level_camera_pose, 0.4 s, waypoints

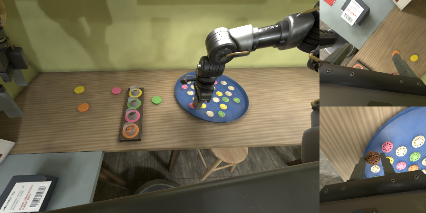R 183 460 382, 0 100 0, -2 0 100, 39. L -352 217 208, -26 95 -15, -50 0 87, 110. Base. Head -9 52. Camera 545, 0 78 62, 100 0 0
R546615346500600500498500600039 L412554302474595485450500587110 B500500500 E500500

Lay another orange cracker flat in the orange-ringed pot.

R507615332500600500498500600036
